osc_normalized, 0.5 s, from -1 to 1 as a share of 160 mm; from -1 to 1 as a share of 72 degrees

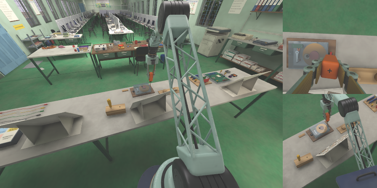R 958 -207 204, -1 -1 -100, -9 -100 1, 41. Camera 59 186 810, 70 -22 -68, -29 -96 0

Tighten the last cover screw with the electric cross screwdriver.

[-0.001, -0.002, -0.004, 0.000, 0.000, 0.000, 0.64]
